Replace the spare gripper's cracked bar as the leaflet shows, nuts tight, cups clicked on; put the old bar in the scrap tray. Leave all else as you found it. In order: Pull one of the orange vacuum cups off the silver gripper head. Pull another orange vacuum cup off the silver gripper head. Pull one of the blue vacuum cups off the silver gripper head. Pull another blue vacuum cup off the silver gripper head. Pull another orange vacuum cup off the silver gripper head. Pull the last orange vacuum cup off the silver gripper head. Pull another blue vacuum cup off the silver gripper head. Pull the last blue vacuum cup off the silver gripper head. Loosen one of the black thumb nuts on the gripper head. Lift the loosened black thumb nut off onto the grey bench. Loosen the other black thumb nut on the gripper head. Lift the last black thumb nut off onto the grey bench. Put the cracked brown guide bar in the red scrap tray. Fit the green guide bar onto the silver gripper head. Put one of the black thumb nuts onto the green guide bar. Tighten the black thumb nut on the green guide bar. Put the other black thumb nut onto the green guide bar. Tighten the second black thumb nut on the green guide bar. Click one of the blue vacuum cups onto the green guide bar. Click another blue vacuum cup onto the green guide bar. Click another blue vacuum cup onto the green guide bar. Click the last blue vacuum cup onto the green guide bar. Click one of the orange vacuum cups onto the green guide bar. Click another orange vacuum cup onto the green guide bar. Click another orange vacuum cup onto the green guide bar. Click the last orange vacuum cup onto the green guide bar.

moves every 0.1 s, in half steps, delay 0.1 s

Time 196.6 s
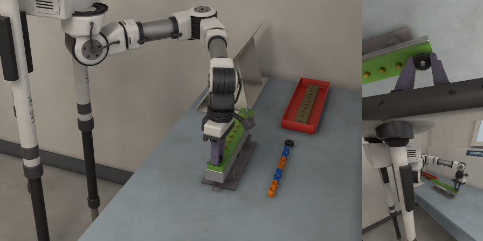C528 R528675512499600500449499414027e518607601

R502502502502580498500
R502502502502538498500
hold
hold
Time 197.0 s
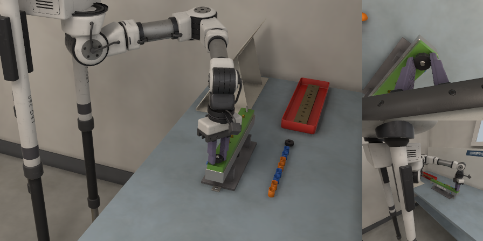C528 R528675512499600500416499446027e518607601

R502502502502500498514
R502502502502500498510
hold
hold
R500500500500496498500
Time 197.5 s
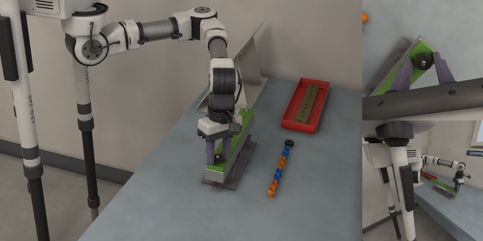C528 R528676512500600500416500446041e518607601

R500498498500462498500
R500498498500420500500
R500500500498392500500
R500500500498384500500
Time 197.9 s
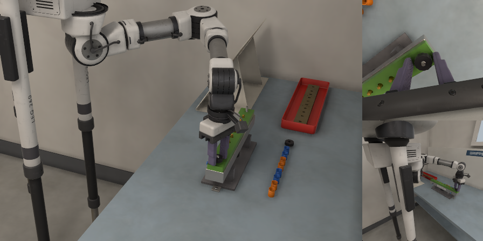C528 R528675512500600500439500421037e518606601

R500500500498382500500
R500500500500382500500e501500496
R500500500500384500500
R500500500498384500500
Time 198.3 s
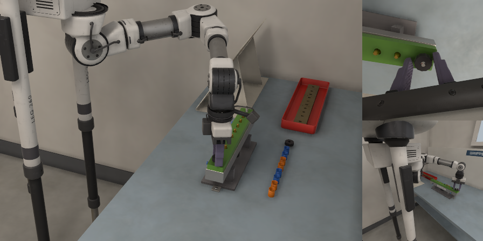C528 R528675512500600500515500401037e518605601

R500500500498382500500
R500500500498382500500
R500500500498384500500
R500500500498384500500
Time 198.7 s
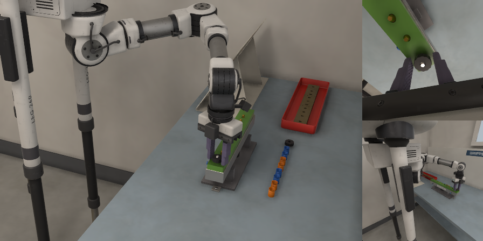C528 R528675512500600500582500442037e518604601

R500500500500382500500
R500500500500382500500
R500500500500384500500
R500500500498384500500
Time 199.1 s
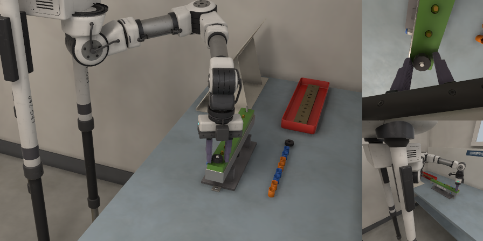C528 R528675512500600500598500519037e518602600

R500500500498384498500
R500500500498382498500e498494502
R500500500500382500500
R500500500498382500500
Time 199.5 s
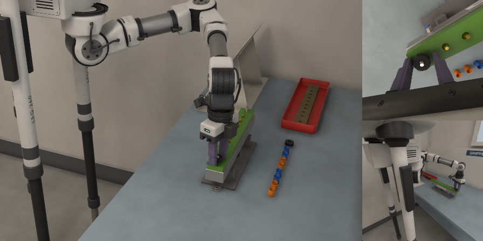C528 R528675512500600500554500584037e518599600

R500500500498384500500
R500500500498384500500
R500500500500384500500
R500500500500382500500
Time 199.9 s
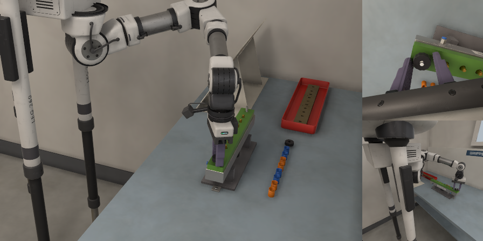C528 R528675512500600500477500597037e517597600

R500500500498382500500
R500500500498386500500
R500500500500420500500
R500500498500462500500
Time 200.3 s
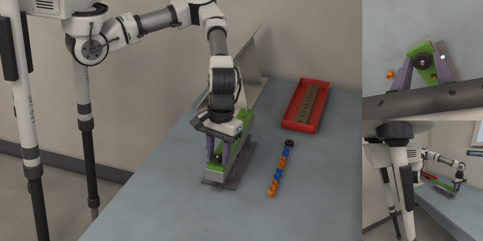C528 R528676512500600500415500553037e517594599

R500500500
hold
hold
R500500500500502500463
hold
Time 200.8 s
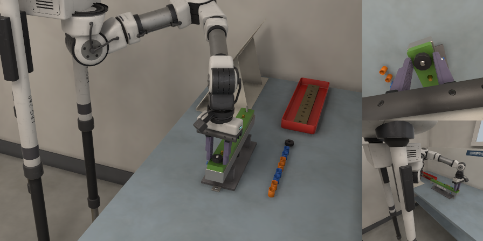C528 R528676512500600500411500545037e517593599

R500500500500500500500
hold
hold
hold
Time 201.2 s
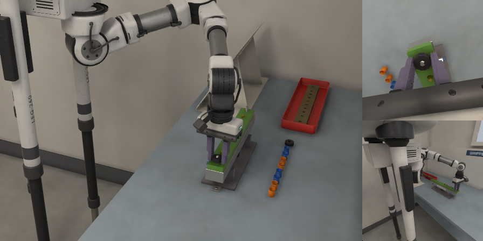C528 R528676512500600500411500546029e517593599

R500500500500516500500
R500500500500554500500
R500500500500590500500
R500500500502608500500e503520505
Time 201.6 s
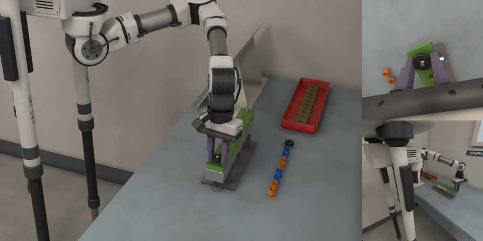C528 R528676512500600500419500558028e517594599

R500500500502610500500
R500500500502610500500
R500500502502610500500
R500500502502610500500
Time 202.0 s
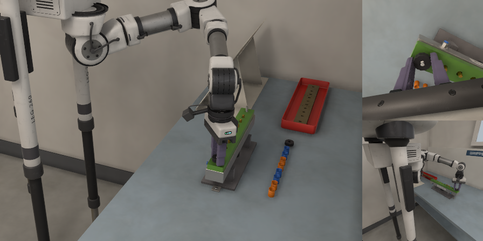C528 R528676512500600499480501598028e517597600

R500500502502610500500
R500500502504610499500
R500500502504610499500
R500500502504610497500
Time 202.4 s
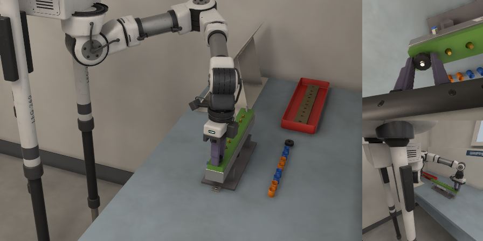C528 R528676512499600499553501585028e518600600

R500500502502610498500
R501500504502610498500e501516504
R501500504502610498500
R501500504502610498500
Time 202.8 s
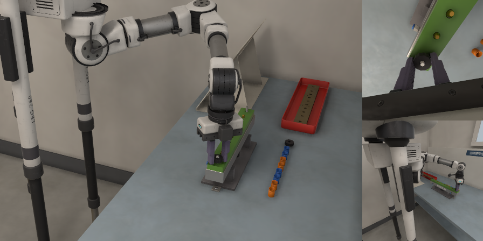C528 R528676512499600499597501526028e518602601

R501500504502610498500
R503500504502610498500
R503502504502610498500
R503502504502610498500
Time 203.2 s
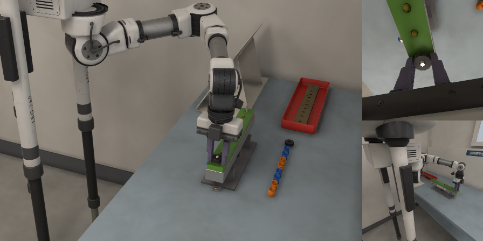C528 R527676512499600499588501452028e518604601

R503502504502594498500
R503500504502556498500
hold
hold
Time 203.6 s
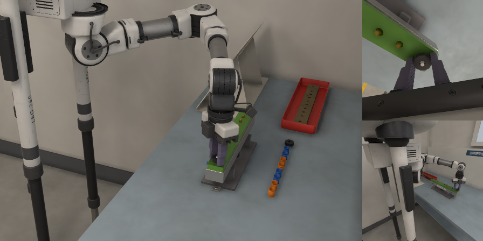C528 R527676512499600500544500410028e518605601

hold
R503500504502514498500
R503500504502528498500
R503500504502538498500
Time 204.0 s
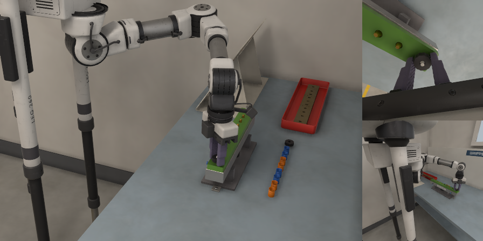C528 R527676512499600500540500408028e518605601

R503500504502538498500
R503500504502538498500
R502500502502538500500
R502500502502538500500
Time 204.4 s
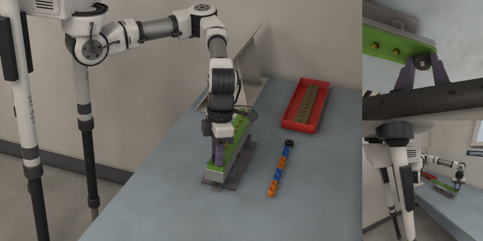C528 R527676512500600500515500401028e518605601

R502500502502538500500
R502500502502538500500
R502500502502540498500
R502500502502540498500
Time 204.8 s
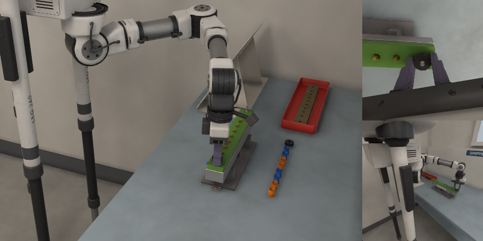C528 R527676512499600500489500401028e518605601

R502500502502540500500
R502500502502540500500e502508498
R502500502502540498500
R502500502502532498500
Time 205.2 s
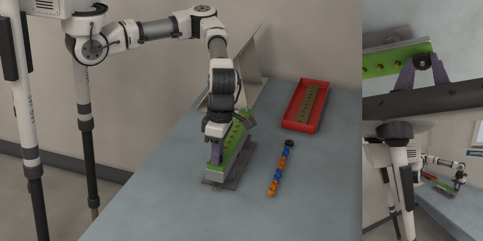C528 R527676512499600500463499407028e518606601

R502500502500522500500
R500500502500516500500
R500500502500516500500
R500500502502516500500
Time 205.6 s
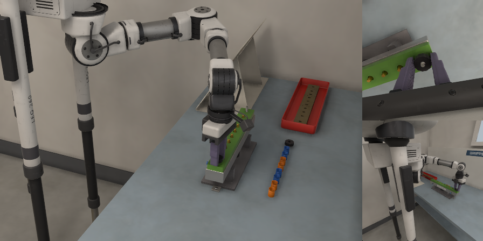C528 R528676512500600499449500414029e518607601

R500500502502516500500
R500500502502514500500
R499500504500514500500
R501500504500514500500
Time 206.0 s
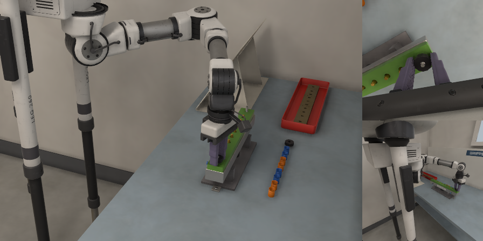C528 R528676512500600500441500419029e518607601

R501500504502514500500
R500502502502514500500
R500502502502516500500
R500500502502524500500
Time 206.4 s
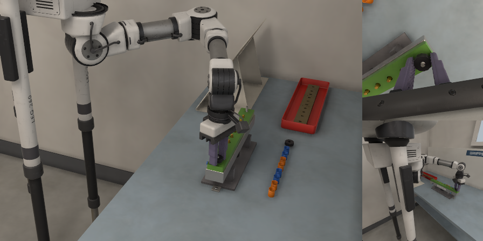C528 R528676512500600500434500425028e518607601

R501500504502532500500
R501500504500536500500
R500500502500538500500
R500500502502540500500
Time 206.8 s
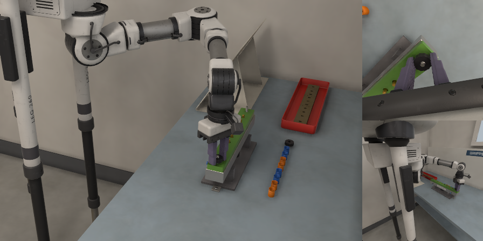C528 R528676512500600499420500440027e518607601

R500502502502540500500
R500500500500490500500
hold
hold
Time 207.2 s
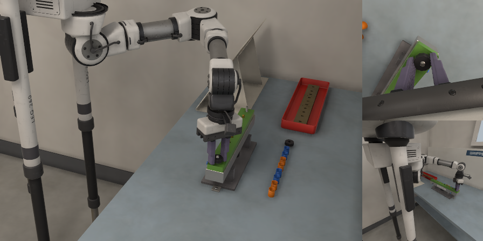C528 R528676512500600499412500453027e518607601

hold
hold
R500500500500498500519
hold
hold
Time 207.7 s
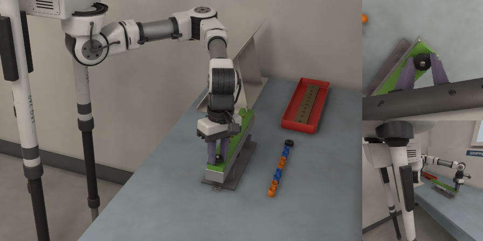C528 R528676512500600499415500447027e518607601

hold
hold
hold
R500492500
R503468504
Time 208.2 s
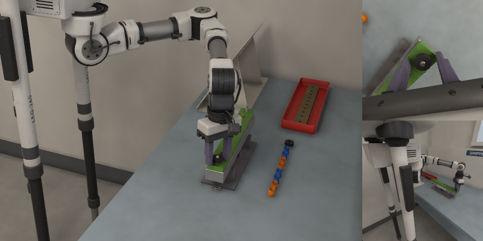C528 R528676512500600499415500447046e518607601

R510450510500486500500
R523452524500448500500
R534470538498412500500
R544486544498390500500
